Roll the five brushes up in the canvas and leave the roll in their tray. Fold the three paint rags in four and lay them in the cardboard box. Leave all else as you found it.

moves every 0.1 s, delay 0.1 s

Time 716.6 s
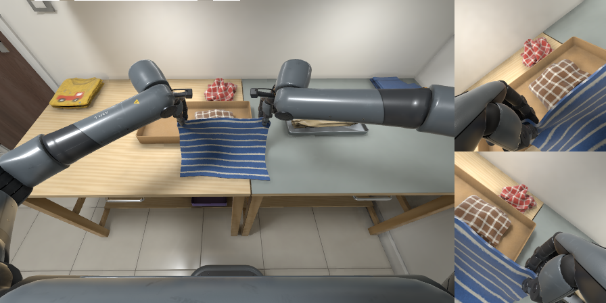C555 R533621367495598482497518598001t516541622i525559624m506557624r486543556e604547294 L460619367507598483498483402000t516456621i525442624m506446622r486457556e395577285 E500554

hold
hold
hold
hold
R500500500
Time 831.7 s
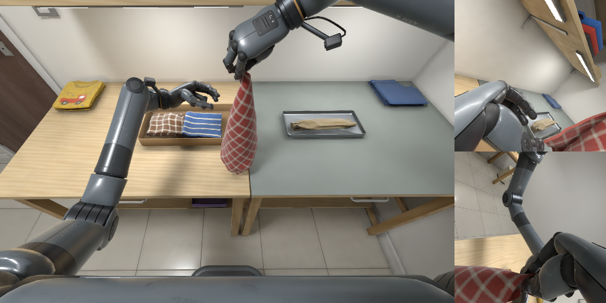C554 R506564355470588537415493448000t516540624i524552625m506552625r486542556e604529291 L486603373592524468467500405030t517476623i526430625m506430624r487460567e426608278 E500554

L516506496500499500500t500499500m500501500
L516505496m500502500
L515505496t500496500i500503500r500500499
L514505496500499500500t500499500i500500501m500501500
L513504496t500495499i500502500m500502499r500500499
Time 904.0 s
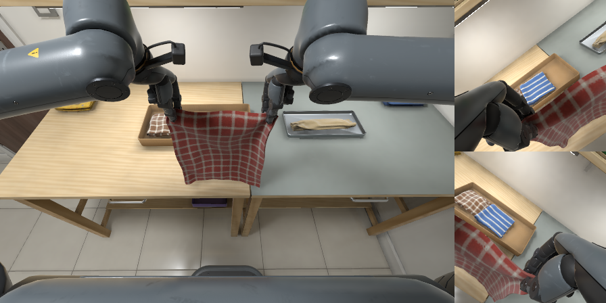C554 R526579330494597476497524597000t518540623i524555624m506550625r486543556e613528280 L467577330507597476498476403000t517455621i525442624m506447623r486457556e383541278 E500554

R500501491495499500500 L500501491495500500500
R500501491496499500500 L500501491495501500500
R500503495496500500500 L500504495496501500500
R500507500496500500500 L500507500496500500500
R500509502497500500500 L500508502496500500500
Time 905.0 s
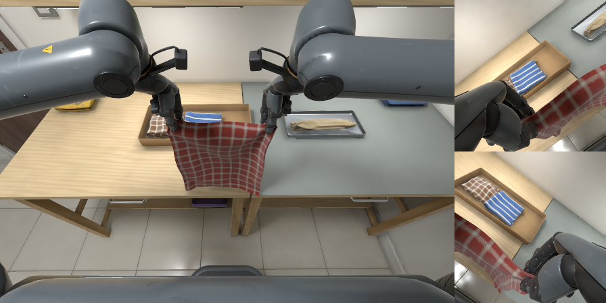C554 R526585328494593463496537593000t518540623i524555624m506550625r486543556e612530283 L467582328507593463497463407000t517455621i525442624m506447623r486457556e384542280 E500554

R501513519e495505508 L500514518
R501513519e493504509 L501513518
R500512518 L500513517
R499512517 L500513517
R500513518 L500513519501500500500
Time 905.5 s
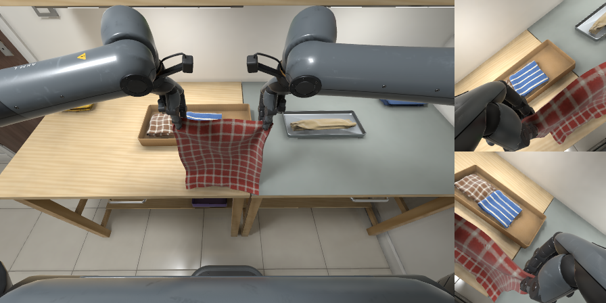C554 R526592337494593463496537593000t518540623i524555624m506550625r486543556e609533287 L467590337507592463497463407000t517455621i525442624m506447623r486457556e386546284 E500554

R501515520501501500500 L500514521502500500500
R501515521502501500500 L500515521
R501515521503500500500 L500514520502500500500
R500516519 L500514519
R500516518502500500500 L500514519502499500500
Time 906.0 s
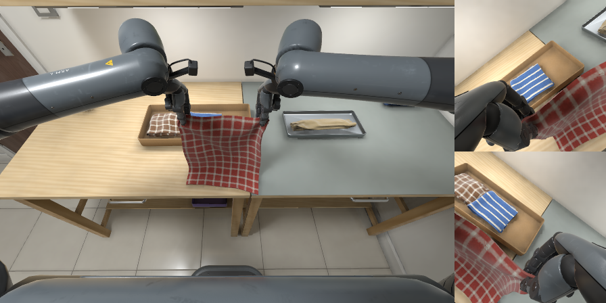C554 R526600348494593465496535594000t518540623i524555624m506550625r486543556e606538291 L467597348506593465497465406000t517455621i525442624m506447623r486457556e390551288 E500554

R500514518503500500500 L500514518503499500500
R499514517504501500500 L500513517504500500500
R499514515504501500500 L500513516505500500500
R499513515504500500500 L500513516505499500500
R500513516505500500500e496505504 L500513516504499500500
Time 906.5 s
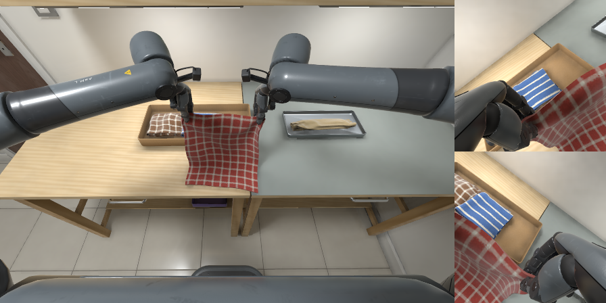C554 R526608358494595470497530595000t518540623i524555624m506550625r486543556e603543295 L467605358506595470497470405000t517455621i525442624m506447623r486457556e393556291 E500554

R500513516505500500500 L500514516504500500500
R500511513504500500500 L501513513504500500500
R500511508504501500500 L500511509504500500500
R499511506504501500500 L500511506505500499500
R499510506504500500500 L500511505505499500500
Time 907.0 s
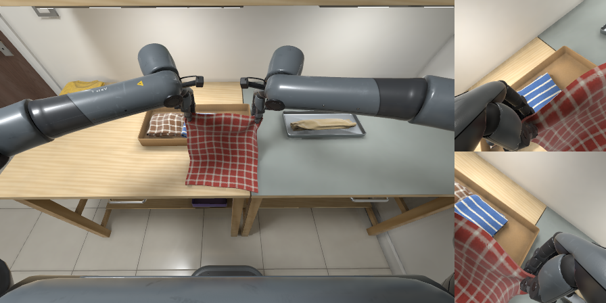C554 R526615365494597477497523597000t518540623i524555624m506550625r486543556e601546297 L467612365506597477497477403000t517455621i525442624m506447623r486457556e395560292 E500554

R499511507504500501500 L499511506504499500500e501504500
R500511507504500500500 L499511507504500500500e501503500
R500507505503500500500 L499507505
hold
hold
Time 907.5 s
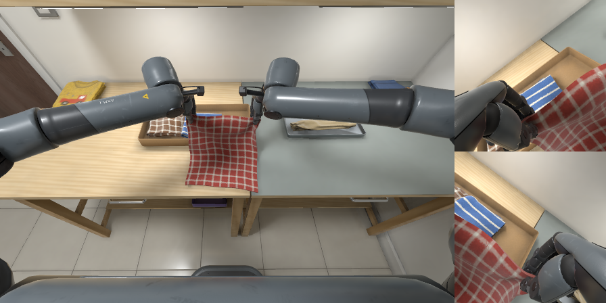C554 R526620368494598483497517598000t518540623i524555624m506550625r486543556e600550297 L467617368507598483498483402000t517455621i525442624m506447623r486457556e395562292 E500554

hold
hold
R500500500 L500500500
hold
hold
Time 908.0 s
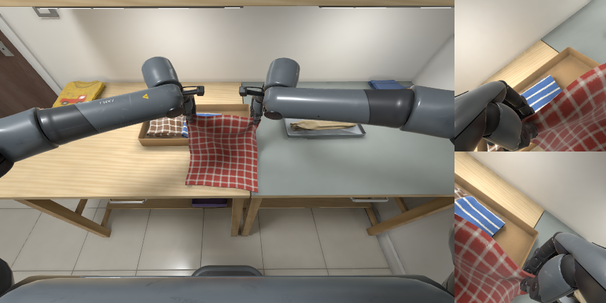C554 R526620368494598483497517599000t518540623i524555624m506550625r486543556e600550297 L467617368507598483498483401000t517455621i525442624m506447623r486457556e395562292 E500554

hold
hold
hold
hold
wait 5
R501505497504501500500 L500505499504499500500
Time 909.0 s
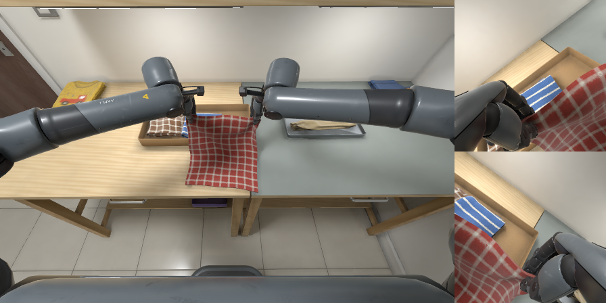C554 R526620368494598483497517599000t518540623i524555624m506550625r486543556e600550298 L467617368507598483498483401000t517455621i525442624m506447623r486457556e395562292 E500554

R501511494508501500500 L500510498508499500500
R500513492509501500500 L500513497509499500500
R500511491509500500500 L500512496510499500500
R499509486510500500500 L500511490510500500500
R499508480510501500500e509509490 L499509484509500500500
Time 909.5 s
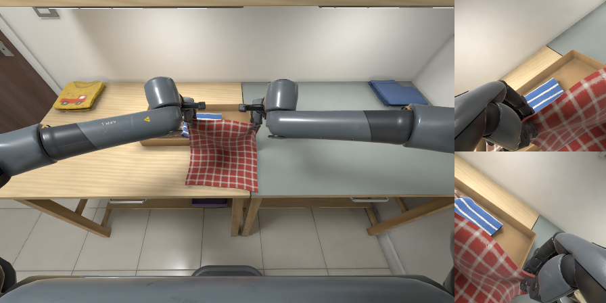C554 R526625365494600497498503600000t518540622i524555624m506550625r486543556e603554295 L467622366507600497500497400000t517455621i525442624m506447623r486457556e393566289 E500554

R498506478509501500500e509508490 L499506481509499500500
R499505478509501500500e508509490 L499505482509499500500
R499506478509500500500 L499507482509499500500
R500508478509500500500 L499508483510499500500
R500511478510501500500 L499510482510500500500
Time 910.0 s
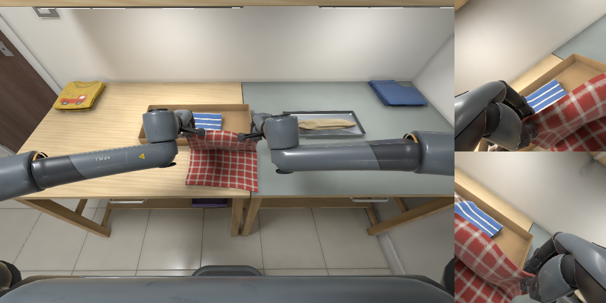C554 R525628355494599515499485599000t518541622i524556624m506550625r486543556e608559289 L467626357507599515501515401000t517455621i525442624m506447623r486457556e388571280 E500554

R499514478511501500500 L499513481510500500500
R499514478511501500500i499483492 L498515481511499500500e495512483
R499515478510501500500 L498515481511499499500
R498515479511500500500e499519492 L498516481511499500500
R498516479511500500500e498518493 L499516481511499500500
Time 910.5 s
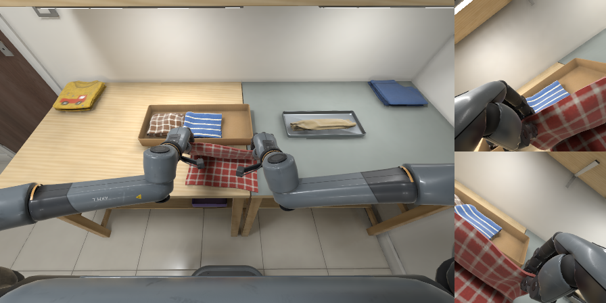C554 R525635344494594534501466594000t518541622i524556624m506550625r486543556e610569283 L466633348507594534502534406000t517455621i525442625m506447623r486457556e385577271 E500554

R499517481510501500500e497518494 L499517482510500500500
R500519483509501500500 L499518483509500500500
R500520483508501500500 L500519484508499500500
R499520482508500500500 L500519484508499500500
R499520483508500500500 L500518484509500500500
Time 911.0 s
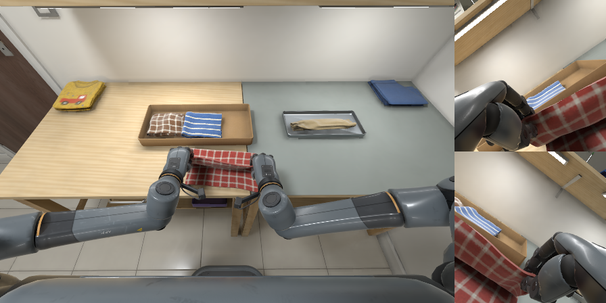C554 R524644334495587550502450587000t518541622i524556624m506550625r486543556e608579279 L466642339506587550503550413000t517455621i525442625m506446623r486457556e385585262 E500554

R500520484508501500500 L499518485508500500500
R500517487506500500500 L499516489506499500500
R500513491504500500500e494509499 L500514492504500500500
R500511493503500500500 L500513493502500500500
R499511494502500500500 L500513493502500500500e503504500
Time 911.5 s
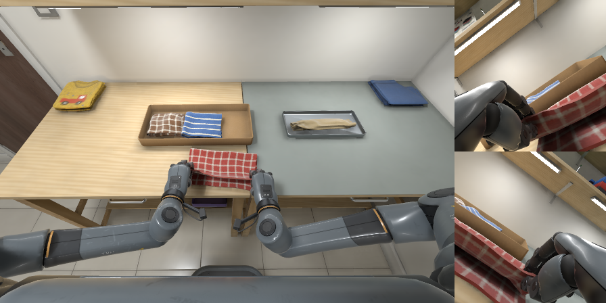C554 R524653328495580559503441580000t518541622i524556624m506550625r486543556e604587276 L465650333506580559503559420000t517455621i525442625m506446623r486457556e387591257 E500554

R499512493502500500500 L500512493502500500500
R499511493502500500500 L500510494502500500500
R499507495 L499506496
hold
L500501500
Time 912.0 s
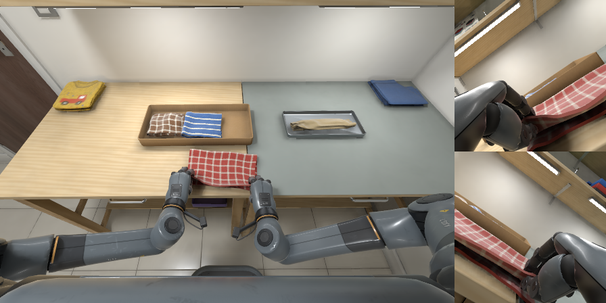C554 R524657325495578562503438578000t518541622i524556624m506550625r486543556e602591275 L465655330506578562503562421000t517455621i525442625m506446623r486457556e389593257 E500554

hold
Rt504532483 Li498520492
R500499501t502523489i499487495m500488492r500499502 L500498501t503481490i499515494m500509495r500501503
R500497501t500508497i500494498m500498497r500499505 L500496501t501497499i499506498m500501499r500501505
R501495501t498491501i500505500m500512499r500500507 L500495501t500514502i501495499m500490501r500503507
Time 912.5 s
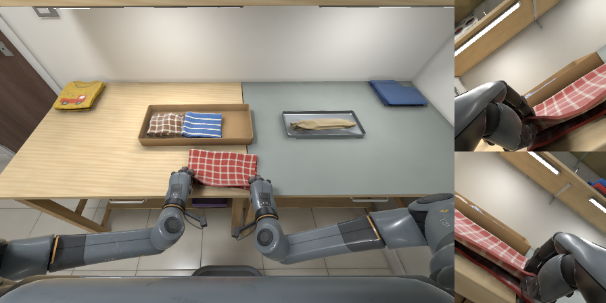C554 R524657325495579562503438579000t519541622i524557624m506550625r487542557e602591275 L465655330506579562503561421000t517455621i525442625m506446623r487458558e389594257 E500554

R501495501t498485501i501510500m500517499r500500507 L499495500t500518503i501492500m500487502r500502507
R503496496t498484501i501511500m500518500r500499505 L497496496t499520502i501492500m500487501r500500506
R505497491t499491501i501507501m500508501r500498504 L495497491t500509501i500495501m500494501r500499503
R506498488t500498500i500501500m500501501r500499502 L493498488t500502500i500499500m500499500
R507498488t500501500 L492497488t500498500
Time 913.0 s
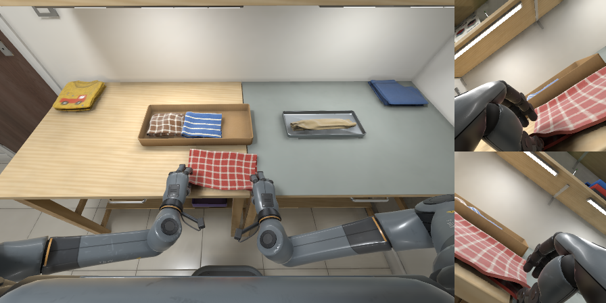C554 R525655323495579562502438579026t516526624i525568625m506568624r487540567e604590274 L464653328506579562503561421026t517475624i525433625m506432625r487459566e387592255 E500554

R508497488499500500500m500498500 L492497489i500501500m500502500
R508496488498500500500t500501500e507493497 L492496489498500500500m500501500
R508496488498500500500 L492496489
R508495490497500500500t500498500i500503500m500503500 L493495490497500500500t500503500i500497500m500497500
R507490494494500500500 L494489495494500500500
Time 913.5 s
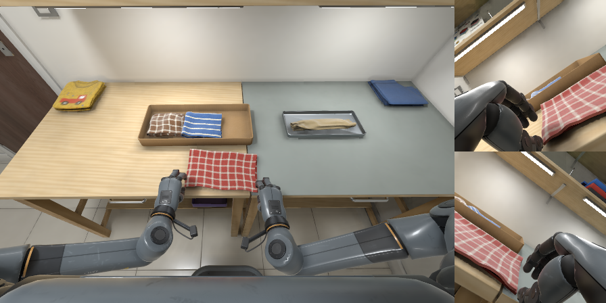C554 R529653317495580560503440580023t517527624i525566624m506566625r487540567e608587271 L459651322506580560503560420023t517473624i525434625m506434625r487459566e383588252 E500554

R506484500491500500500t500497500m500503500 L496483500491501500500t500502500i500498500
R505480503490499500500t500496500i500504500m500504500 L497480502490501500500t500504500i500496500m500496500e490478505
R504480503489499500500t500497500i500502500m500502500 L497480503489501500500t500502500i500498500m500498500
R503480503489499500500t500495500i500505500m500505500 L496480502489500500500t500506500i501495500m500495500
R503481502490499500500e509476501 L496481502490500500500m500496500
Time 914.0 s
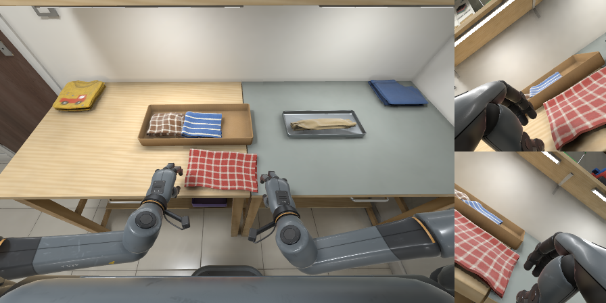C554 R532644316495589545502455589033t516522624i526571624m506571625r487540567e615577270 L457642322507589545502545411032t517477624i526429625m506429625r487459566e378577252 E500554

R502487502494500500500 L498488501494501500500
L499495500
hold
R500500500 L500500500
hold
hold
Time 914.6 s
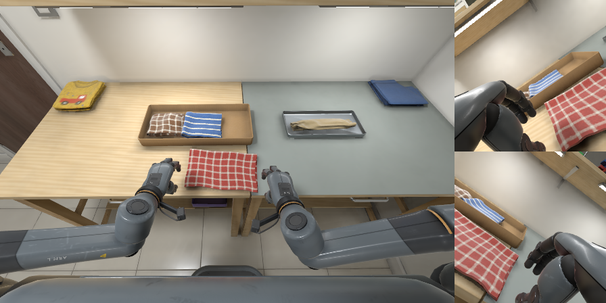C554 R533640316494592538501462593039t516519624i526575624m506575625r487540567e617571270 L456638322507592538502538408040t517482624i526425625m506425625r487459566e376571253 E500554

L500501500
hold
hold
hold
R499499502499493499500t501499500 L501499505498506501500i500499500
R497497504498487498500i500501500m500501500 L503498512496512503500t500501500m500499500
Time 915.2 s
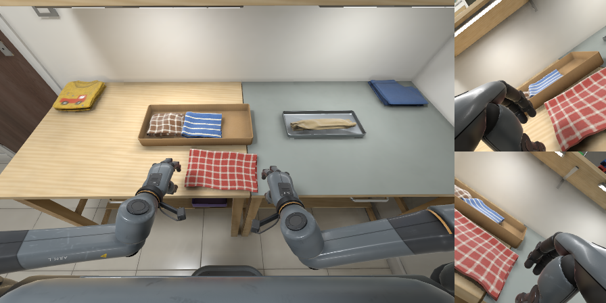C554 R533640316494592538500462593039t516519624i526575624m506575625r487540567e617571270 L457638322507592538501538407040t517482624i526425625m506425625r487459566e376571253 E500554

R496497505497485497500t500499500 L503497515496515503500
R496498505497485497500t500499500i500501500m500501500 L503497515496515503500i500499500
R496497506497485498500 L502497515496515503500
R496496506497485498500t500499500i500501500m500501500 L502496515496515503500t500501500i500499500m500499500
R496496506497485498500t500499500e503481500 L503496514496515503500
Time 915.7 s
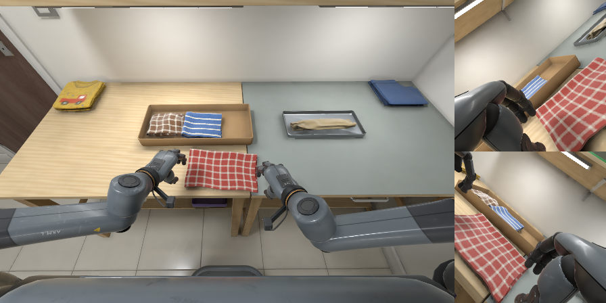C554 R530639319489595531473468591042t517518624i526576624m506576625r487540567e620561269 L458637330510595528473530408042t517482624i526424625m506424625r487459566e375563256 E500554

R496496506498485498500t500499500i500501500e501482502 L504497515496515503500i500499500
R497497507498485498500t500499500 L504497515496515503500
R497497507497485498500t500499500i500501500m500501500 L504497514496515503500t500501500i500499500m500499500
R497497506497485498500t500499500 L503497514496515503500
R496497506497485497500t500499500 L503497514496515502500t500501500i500499500
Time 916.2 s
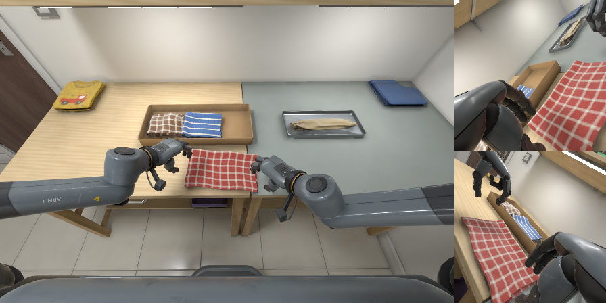C554 R528637323486596523447473581044t517517624i526577624m506577625r487540567e621553270 L460635337511598518447521418044t516483624i526423625m506423625r487459566e376557263 E500554

R496497506497485497500 L503497515496515502500
R495497506497485498500 L504497514496515503500
R492500506499486497500 L509499512497516503500
R488502505500486496500 L513502510498516502500
R485503506501487495500 L515503508498516502500
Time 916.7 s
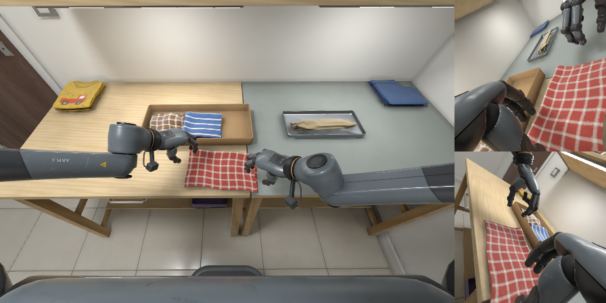C554 R524637326487598515426480564045t517516624i526577624m506578625r487540567e619548274 L463635345510599508425513436045t516484624i526422625m506422625r487459566e381546276 E500554

R484502506501487495500 L516503508498516502500
R485502506501487495500 L515502508498516502500
R486503507501487495500 L515502508498516503500
R485503506500487496500 L516501509498516503500e542475532
R485503506500487496500 L516502508497516503500e542483528
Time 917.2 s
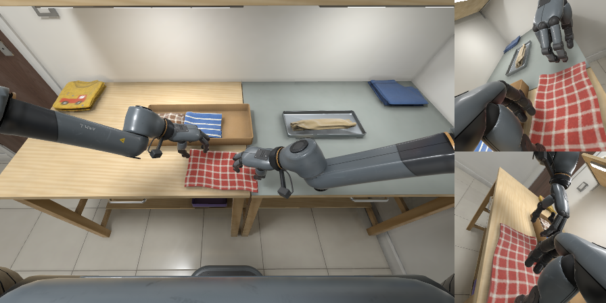C554 R516639330492599514411487543045t517516624i526577624m506578625r487540567e611544286 L471636349508600502408508461045t516484624i526422625m506422625r487459566e397532294 E500554

R484503506501487495500 L516503508497516502500e541489524
R484503506501487495500 L516504508498516502500e538495520
R484503506501487495500 L516503508498516502500e533502517
R484503506501486495500 L516503507497516502500e529509515
R484503505501486495500 L516503508497517502500e528512513
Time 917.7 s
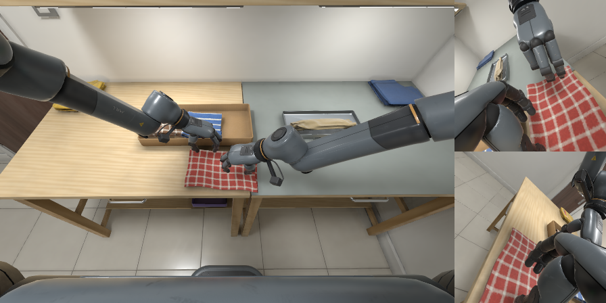C554 R508640333497599514402494520045t517516624i526577624m506578625r487540567e599538298 L480638354504600496401503490045t516484624i526422625m506422625r487459566e417528306 E500554

R485503505500488496500 L515505507498516502500e525514511
R486505503500493498500 L515506504499509501500e514515507
R487508500 L515508501e505515504
R486509499 L514509499500500500500e501517503
R485508500 L514509500e501516502
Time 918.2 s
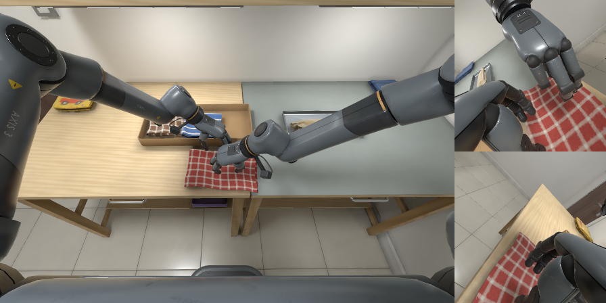C554 R500644335500599514400499506045t517516624i526577624m506578625r487540567e587536305 L488641356500600493400501508045t516484624i526422625m506422625r487459566e428535311 E500554

R486509500500500500500 L513510500e502516502
R487508501 L512509500e504513502
R492505501 L508505501e502509501
hold
hold
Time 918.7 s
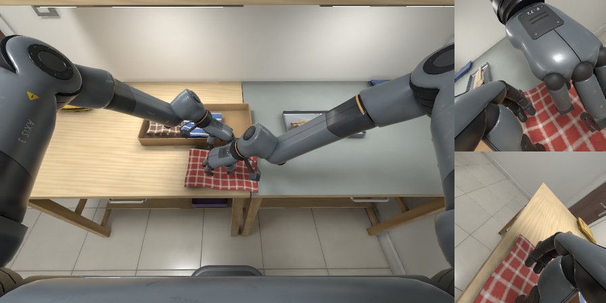C554 R494647335500599514400499506045t517516624i526577624m506578625r487540567e581540308 L494645357500600493400501508045t516484624i526422625m506422625r487459566e429542312 E500554

hold
R500506500 L500506499
R500512500e500506499 L500511500e498512500
R501515500 L500514500
R501515500 L499513500
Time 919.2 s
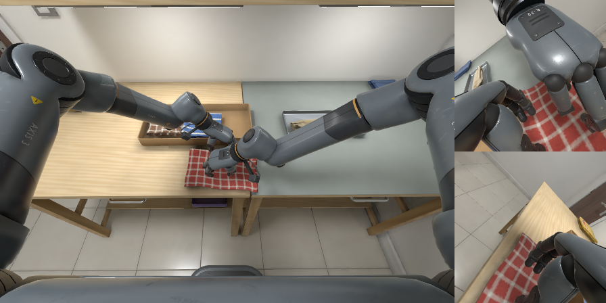C554 R494650335500599514400499506045t517516624i526577624m506578625r487540567e581542309 L494648357500600493400501507045t516484624i526422625m506422625r487459566e429544312 E500554

R501515499500499500500 L500513499
R501513499 L500512500
R500511500 L500510500
R500508500 L500508500
R500506500 L500507500
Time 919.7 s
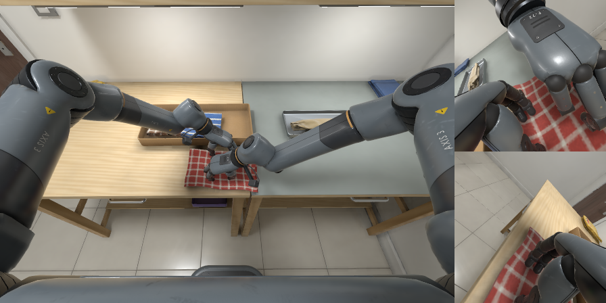C554 R494657335500599514400499505045t517516624i526577624m506578625r487540567e581550309 L494654357500600493400501507045t516484624i526422625m506422625r487459566e429550312 E500554

R500507499 L500506500
Ri500501501
R500506500i500502501m500501500 L499503500m500499500
Rt500502500i500500501m500499500 Lt501499500m500500499
Rt501507500i500498500m500497500r500500499 Lt501493499i500503499m500503499
Rt501514498i500495499m500494499r500500497 Lt501488498i500506499m500506499r500500497
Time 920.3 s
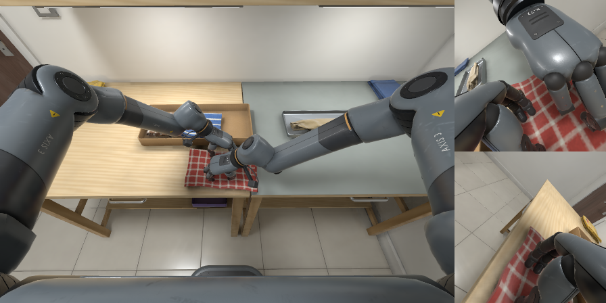C554 R494658335499599515400499505045t516515624i526576625m506577624r487540567e581551309 L494656357500600493400501507045t516484624i526422625m506423624r487459566e430552313 E500554

Rt502518497i499493499m500492498 Lt501482497i499509499m500508499
Rt502517497i499491499m500492498r500500497 Lt501482496i499509499m500509498r500500497
Rr500500497 Lt501486497i499508499m500508499r500500497
Rt501504500m500497500r500500497 Lt500494499r500500497
Rt500499501r500500497 Lt500501501i500502500r500500497
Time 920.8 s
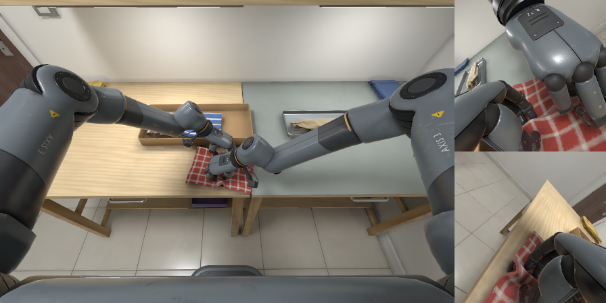C554 R494658335499599515400498505019t517533621i526570624m506567622r487540563e582552309 L494656357500600493400501508015t518464620i525433623m506432622r487459563e430552312 E500554

Rm500499501r500500497 Lt499503502m500501501
Rt500498501i500497500 Lt499505502i500500501m500500501r500500501
Ri500496500r500501498 Lt499510503i500498501m500498502r500500507
Rt500504499i499494499m500497499 Lt499510502i500498501r500500506
Rt501507498i499492499m500495499r500501499 Lt499505502i500500501m500500502r500500504
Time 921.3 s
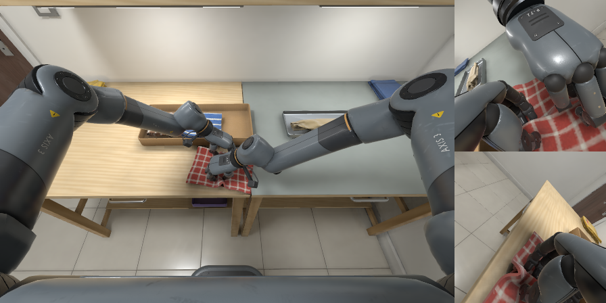C554 R493658335499599515400498505018t517532622i525568624m506566623r487541559e582552309 L494656357500600493400501508018t517468622i525434624m506434623r487460562e430552312 E500554

Rt502516495i499489498m500491498r500501500 Lt500497500i500501500m500501500
Rt502517494i499489497m500492497r500501499 Lt501488498i500505499m500504499r500500498
Rt502513496i499491498m500494498 Lt501482495i499508498m500507497r500500497
Rt502510497r500501499 Lt501484495m500507497
Lt501485495i499508498m500508498r500500497
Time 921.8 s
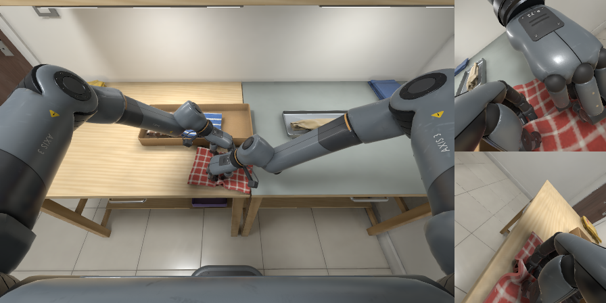C554 R494658335499599515400498505007t517538621i525563623m506561622r487542557e582552309 L494656357500600493400501508012t517465622i525437624m506436623r487459564e430552312 E500554

Rt502514495i499490498m500493498 Lt502484494i499509498m500508498r500500497
Rt503518493i499487497m500490497 Lt503477490i499512496m500511496
Rt503522490i499485495m500488495 Lt503474488i499514495m500512495r500500497
Rt504526488i499483494m500486494 Lt503472487i499514495m500513495
Rt504527487i499483494m500486494 Lt504472486i499515494r500499497
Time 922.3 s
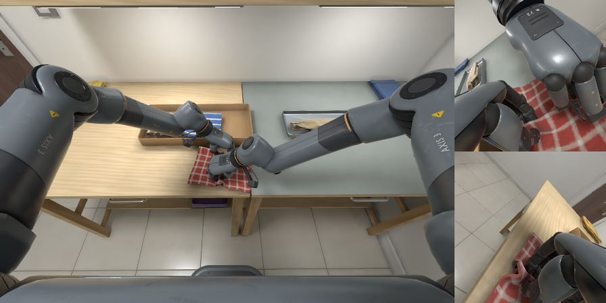C554 R493658335499599515400498505005t517539621i525561624m506559623r486543557e582552309 L494656357500600493400501508004t518461622i525440624m506441622r487459560e430552312 E500554

Rt505528486m500485493 Lt504471485i499516494m500514494
Rt505529486i499482493m500484493 Lt504470485i499517494
R503506500 Lr500499499
Rt505529485i498482493m500484492 Lt504469484m500514493
Rt505530485i498481493m500483492 Li499518493m500515493r500499499
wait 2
Rt505531484i498481492m500482491 Lt504468484
Ri498480492 Lm500515493
hold
Lt504468483i498519492
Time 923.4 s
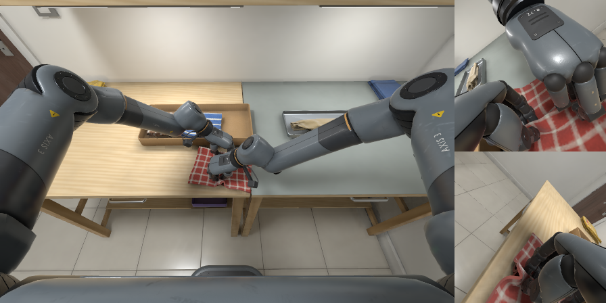C554 R493658335499599515400498505003t516539622i525559625m506558624r486543557e582551309 L494656357500600493400501508003t518460622i525440624m506442623r486457556e430552313 E500554

Rt505532484 Lm500516492
R503506500 L500502501
R503502500 L500499501
R503498500m500482491 L499495501
R502494500 L499491501
R502491500t505533483m500481490 L500489500
R501489499i498480491 L501490500
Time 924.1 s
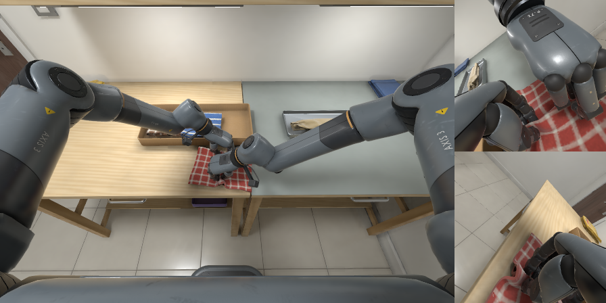C554 R494656335500599514400499505002t516539622i524558625m506558625r486543557e582549308 L494653356500600493400501507002t518460622i525441624m506443623r486457556e429550312 E500554

R500489499 L500490500
R500488500 L500488500
R500485500 L500486501
R500484500 L500484500
R500484500 L500483500
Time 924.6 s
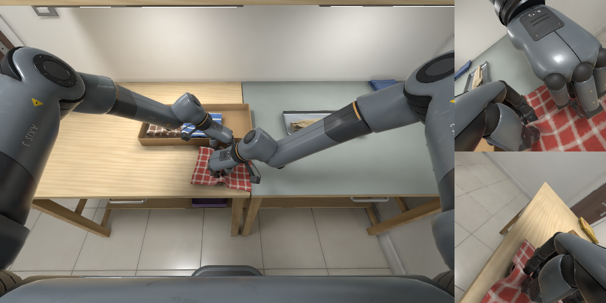C554 R494650335500599515400499505002t516539622i524558625m506558625r486543557e582543308 L494647357500600493400501507002t518460622i525441624m506443623r486457556e428545312 E500554

R500484500 L500484499
R500486500 L500486499
R500491500 L499492500
hold
hold
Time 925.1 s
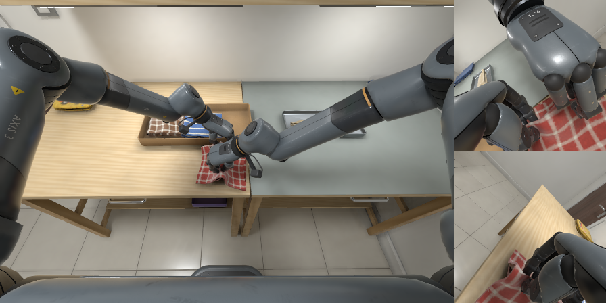C554 R494642335500599515400499505002t516539622i524558625m506558625r486543557e582536308 L494640357500600493400501507002t518460622i525441624m506443623r486457556e427539311 E500554

hold
hold
R499490500500500499500 L500490499500500499500
R499481500500500498500 L500480500500499498500
R499476500500500498500 L500475500500499498500
R499477499500500497500 L499476499500500498500
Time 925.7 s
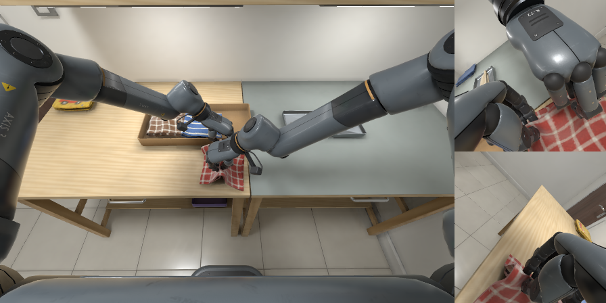C554 R494638335501599515400500505002t516539622i524558625m506558625r486543557e580531307 L494636357502600493400502507002t518460622i525441624m506443623r486457556e425536310 E500554

R500477500 L500476499500500497500
R500478500500499497500 L500477501500500497500
R504480503500499497500 L504481503499500497500
R507484505500499496500 L507485505499500496500
R509486506500500496500 L509488506500499496500
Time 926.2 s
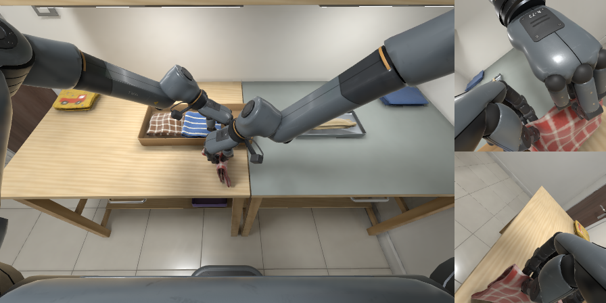C554 R495626335506599515400505504002t516539623i524558625m506558625r486543557e576516304 L494624357506600493400507507002t518460622i525441624m506443623r486457556e422530308 E500554

R510487506499500496500 L508488507500499496500
R510487506499499495500e493483494 L509487507500500496500
R509487507500499495500e493484494 L509487507500500496500
R509488507500499496500e492484493 L509488507500499496500t504468483
R510488506500499496500e492485492 L510488506500499495500
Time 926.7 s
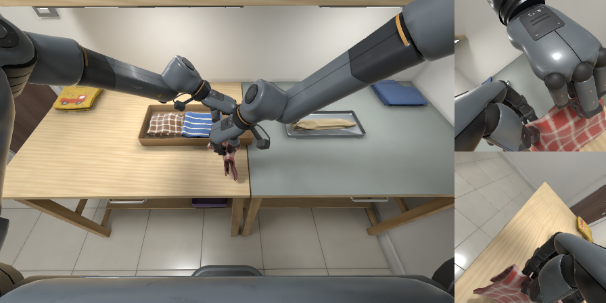C554 R500620339513598515401513503002t516538623i524557625m506558625r486543557e573507301 L499617361514599493401514506002t518460622i525440624m506443623r486457556e422531309 E500554

R514491507500500494500e493486493 L515490507500499494500
R520495508500500493500e494488494 L519494508500500494500
R522497508500500493500e498493496 L523497508500500494500
R522497509500500494500e503497497 L524498508501500493500
R522498509500500493500e505499498 L523497508501500493500
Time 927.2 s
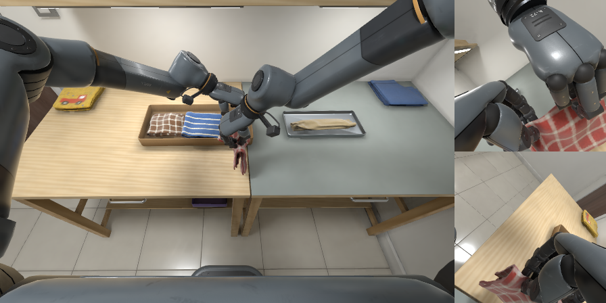C554 R509616343523596515403523503002t516538623i524557625m506557624r486543557e570501297 L508613365523597492403524505002t518460622i525440625m506443623r486457556e426534311 E500554

R522497508500500493500e505500498 L521498508500500493500
R522497508499500493500e505500498 L522497507500500493500
R522496508499500493500e505500498 L522497507500499493500
R521497508500500493500e504500498 L522497508500499493500
R521498508500500493500e504500499 L522498507501500493500
